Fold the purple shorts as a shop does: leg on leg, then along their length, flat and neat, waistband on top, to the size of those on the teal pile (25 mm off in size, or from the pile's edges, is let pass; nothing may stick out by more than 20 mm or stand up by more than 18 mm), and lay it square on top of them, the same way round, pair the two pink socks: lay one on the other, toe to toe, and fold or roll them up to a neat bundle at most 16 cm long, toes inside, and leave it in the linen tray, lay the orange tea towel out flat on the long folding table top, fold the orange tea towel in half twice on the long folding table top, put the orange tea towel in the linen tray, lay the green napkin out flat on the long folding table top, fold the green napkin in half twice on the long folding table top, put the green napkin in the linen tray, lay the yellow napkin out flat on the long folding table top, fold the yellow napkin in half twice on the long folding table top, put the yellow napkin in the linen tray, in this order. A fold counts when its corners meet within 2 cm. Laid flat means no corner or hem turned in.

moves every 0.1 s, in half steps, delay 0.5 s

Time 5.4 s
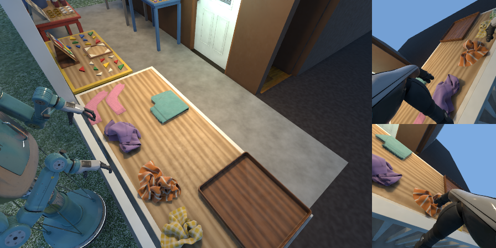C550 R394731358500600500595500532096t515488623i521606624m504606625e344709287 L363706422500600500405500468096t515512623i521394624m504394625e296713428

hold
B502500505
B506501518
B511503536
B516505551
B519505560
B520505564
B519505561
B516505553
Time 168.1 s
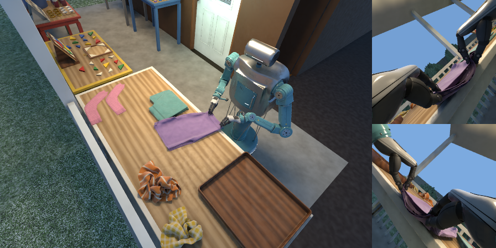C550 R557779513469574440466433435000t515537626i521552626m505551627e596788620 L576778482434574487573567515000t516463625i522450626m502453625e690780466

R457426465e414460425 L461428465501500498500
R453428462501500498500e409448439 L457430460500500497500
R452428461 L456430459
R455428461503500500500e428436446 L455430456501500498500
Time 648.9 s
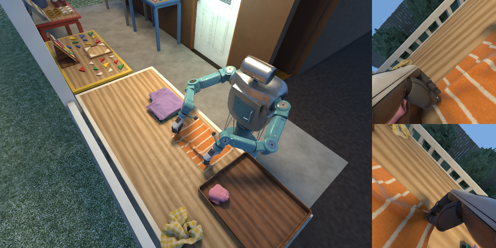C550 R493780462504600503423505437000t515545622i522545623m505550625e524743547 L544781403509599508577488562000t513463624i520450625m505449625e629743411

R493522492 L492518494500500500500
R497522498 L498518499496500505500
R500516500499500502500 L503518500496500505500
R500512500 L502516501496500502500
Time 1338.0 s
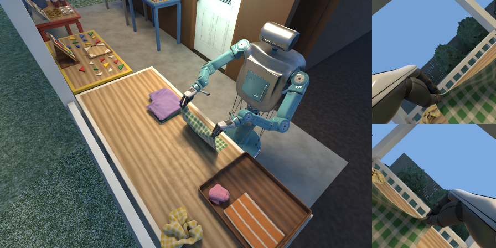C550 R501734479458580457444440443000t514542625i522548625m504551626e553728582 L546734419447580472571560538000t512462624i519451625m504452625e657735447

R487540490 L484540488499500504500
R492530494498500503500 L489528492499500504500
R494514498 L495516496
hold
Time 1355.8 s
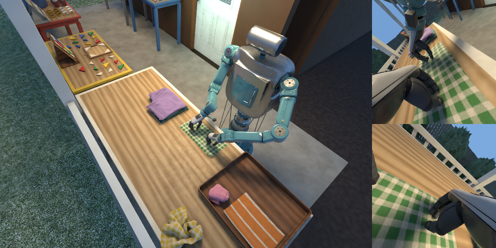C550 R526788477499600500405499469017t515530624i521563625m504562625e565754556 L556788444499600501580501440017t515469624i521437625m504437625e641718415

R488502486498482499500 L507504508500484500500
R489502484500482500500 L507504508500484500500
R489502484499484502500 L507502508500482500500t501501500
R491502486499484502500 L507502508500482500500
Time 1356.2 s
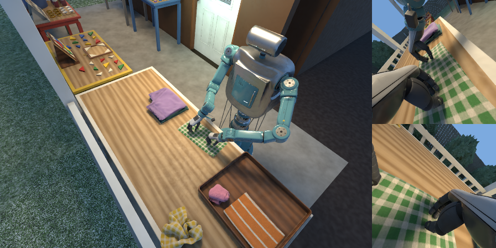C550 R523788473499600500409499458018t515530624i521563625m504562625e562752555 L557788445499600501587501451017t515469625i521437626m504437625e643718415

R491502486500482500500 L506504509500482500500
R491502486500482500500 L506504509501484498500i501499500
R492502484500484500500 L506502509501484498500
R494502485500484500500t501501500 L506502512500482500500
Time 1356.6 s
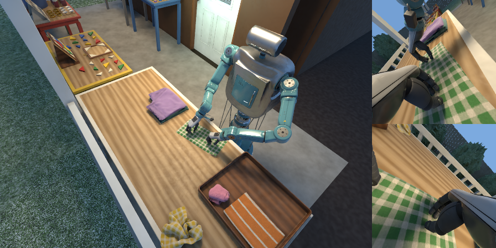C550 R521788470499600500415499447017t515531624i521563625m504562625e559750554 L558788446499600501592501462016t515469625i521437626m504437625e645719414

R495502486500482500500 L506502512500482500500i500499500
R495502486497482500500 L504502511500484500500
R496502485497482500500 L504502511500484500500
R496502485500484500500 L505502514500482500500
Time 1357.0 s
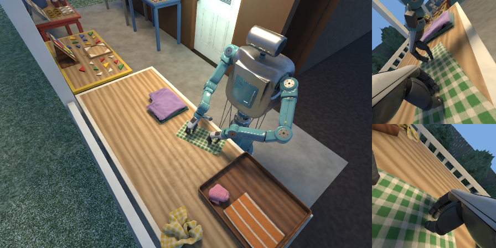C550 R519788467499600500423499437017t515531624i521563625m504562625e556749554 L559788448499600501596501473017t515469625i522437626m504437625e647721415

R496502485500484500500 L505504514500482500500
R498502486500482500500 L503502512500484500500t501502500
R497502488500482500500t500501500 L505502514500484500500
R497502488500484500500 L505502514500482500500i499500500
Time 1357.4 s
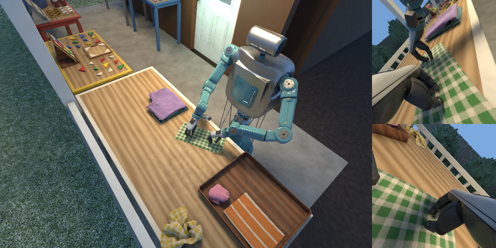C550 R518788464499600499431499427017t515531624i521563625m504562625e553747553 L560788450499600501599501486017t515469624i521437625m504437625e649724417

R500502487500484500500 L505502514500482500500
R501502486500482500500 L503504512498484499500
R501502486498482499500 L504502515500484500500
R502502487498484499500 L504502515500482500500
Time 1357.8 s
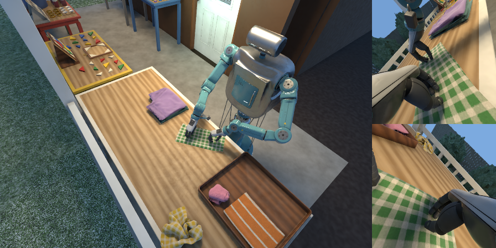C550 R517788461499600500441499419017t516531624i521563625m504562625e551745551 L561788453499600501600501498017t515469624i521437625m504437625e650728419

R501502488499484502500 L505504514500482500500i501500500
R504502488499482502500 L504502515500484500500
R504502488500482500500 L504502515501484498500t500501500
R504502488500484500500 L502504514500484500500
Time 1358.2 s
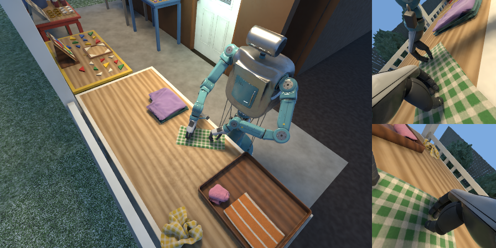C550 R517788459500600499451499413017t515531624i521563625m504562625e549743550 L562788455499600500599501510017t515470624i520437625m504437625e650732422

R504502488498484499500 L501502516498482499500t501500500i500499500
R506502489498484499500 L502502517498482499500t501500500
R507502488500482500500t501500500 L502502517500484500500
R507502488500482500500 L502502514500484500500t500495499i500503499m500501500
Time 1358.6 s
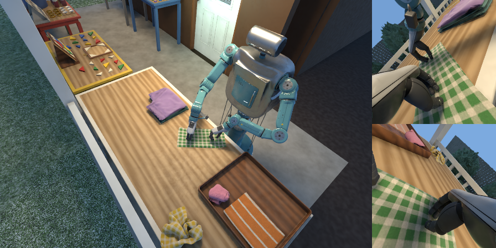C550 R518788456499600499463499407017t515531624i521563625m504562625e547741548 L563788458499600501597501523017t515470624i521437625m504437625e649735425

R507502488500482500500 L502502514500484500500t501491498i499506498m500503499
R506502489500486500500 L500502513500484500500t501488497i499508498m500504499
R506502492500490500500 L500502510500488500500t501492498
R504502495498494499500 L501502506t499508502i501495502m500497501
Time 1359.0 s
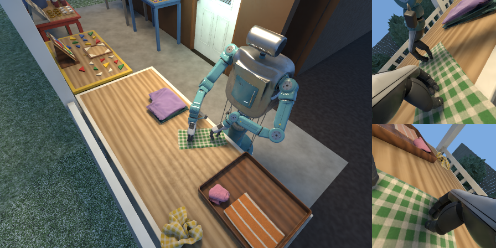C550 R519788454500600499474499403017t515531624i521563625m504562625e546739546 L563788462499600500594501535017t515470624i521437625m504437625e648739429

R502500497498496499500 L500500503500498500500
Lm500495502
R500502500 Li500495501
Lt500503501
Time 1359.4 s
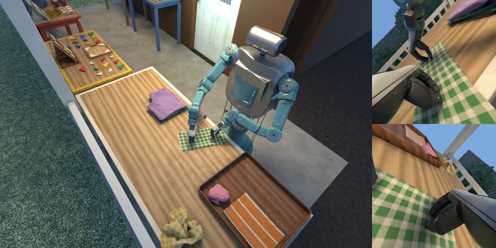C550 R520788452500600499484499401017t515531625i521563625m504562625e546737544 L563789464499600500589501545001t516459622i520444623m504441624e646742432

Lt500503501
L499504502500498500500i500497501
R503502500500496500500 L499504504500494500500t500503501m500498501
R505502496500492500500 L500502507498492499500
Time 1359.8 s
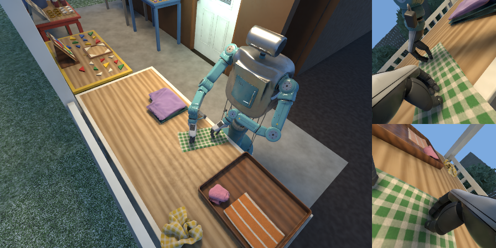C550 R521788451500600499486499401017t515531625i521563625m504562625e546737544 L564788465499600500589501546015t515468624i521438625m504438625e646742433

R506502495500488500500 L500502510500488497500i500499500
R508502493500486500500 L500504513501486498500t500503500
R510502493500484500500t500500499 L502504514500484500500m500499500
R512502491499484502500 L502504514500484500500
R512502491499484502500 L499502514500484500500i501500500
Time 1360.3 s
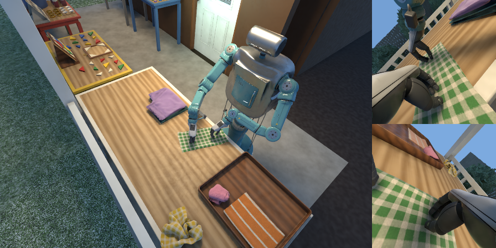C550 R521788451500600499488499401017t515531624i521563625m504562625e545736543 L563788465498600500588502548017t515468624i521436626m504437626e645743434

R509502492500486500500t500499500i500501500m500501500 L498502513500484500500
R509502492500486500500t501505499i500498499m500499500 L498502513500486500500
R510502490500484500500t501511497i500494498m500497499 L498502513500486500500t501502501i500501500
R512502491500484500500t501513497i499492498m500496499 L498502513498484499500
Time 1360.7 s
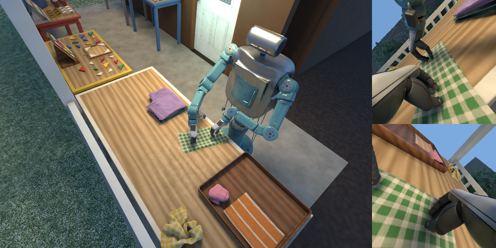C550 R523788450500600499498499400017t515531624i521563625m504562625e545735541 L564788468499600499582501557018t515469624i521436625m504436626e643745438

R512500491500484500500 L498502513500484500500i499501500
R510500493500484500500 L498504513500484500500m500501500
R510502493500486500500t500502500i500499500 L499502512500486500500
R506502495500490500500t500499501i500501501 L497502510500490500500
